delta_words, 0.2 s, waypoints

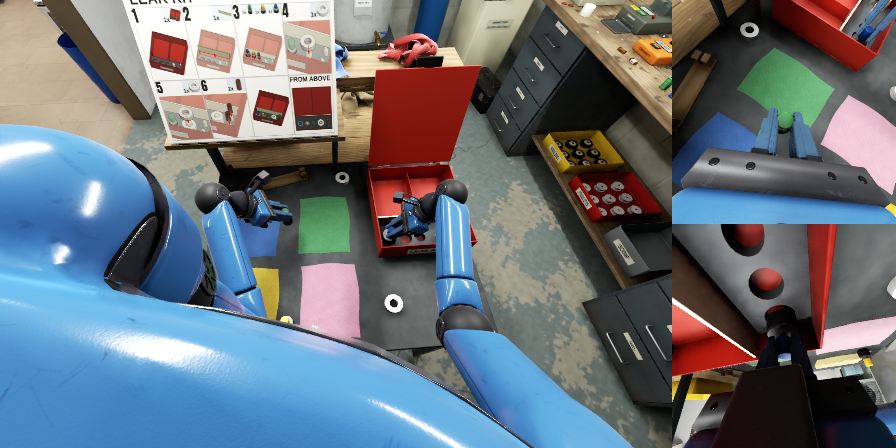R 170 744 401, -50 87 1, -2 0 -100, 21. L -150 680 427, 56 77 32, 49 0 -87, 20. Base. Head 26 60. Camera 825, 0 87 50, 100 0 0

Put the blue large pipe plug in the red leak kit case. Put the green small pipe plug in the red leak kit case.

R down 3 close 20 L right 0 close 20 B500500500 E499500
